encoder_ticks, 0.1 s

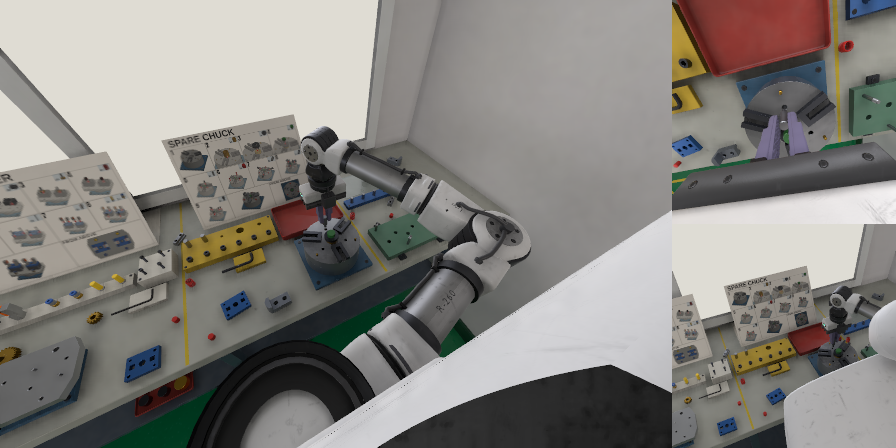R joints 81 91 -82 112 94 -98 31, 653 -197 983, 0 0 -100, 0 -100 0, 12. Torso joints 667. Base. Head -26 49. Camera 241 -34 1456, 60 -29 -75, -44 -90 0
2972,3081,1119,3323,3114,938,2403,12,667,0,0,2048,1754,2601

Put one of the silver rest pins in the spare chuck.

2974,3078,1117,3326,3111,939,2404,0,667,0,0,2048,1755,2601
